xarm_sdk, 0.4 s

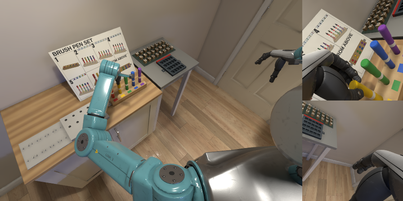R 484 -297 302, 0 0 -100, 100 0 0, 96, tips 15 -12 123, 21 106 124, 4 106 125. L 597 400 144, 3 1 -100, -100 -9 -3, 11, tips 15 -34 124, 24 -59 125, 6 -61 125. Base. Camera 53 309 742, 56 -11 -82, -10 -99 6
right.set_servo_cartesian([483.6, -296.7, 302.2, 179.8, -0.1, 90.0])
right.set_gripper_position(850)
right.move_thumb(15.0, -11.9, 123.1)
right.move_index(21.2, 105.6, 124.3)
right.move_middle(4.0, 106.2, 125.3)
left.set_servo_cartesian([596.6, 400.1, 144.3, -178.1, 0.4, -85.1])
left.set_gripper_position(98)
left.move_thumb(15.2, -33.7, 123.8)
left.move_index(24.1, -58.5, 125.1)
left.move_middle(6.2, -61.0, 124.9)
base.move(0.0, 0.0, 0.0)

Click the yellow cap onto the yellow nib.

right.set_servo_cartesian([483.8, -296.5, 302.1, 179.8, 0.0, 90.0])
left.set_servo_cartesian([596.6, 399.8, 146.8, -178.4, 0.2, -85.1])
left.set_gripper_position(0)
left.move_thumb(17.3, -50.5, 117.9)
left.move_index(22.0, -49.2, 121.6)
left.move_middle(5.4, -52.7, 121.9)
base.move(0.0, -0.1, 0.0)
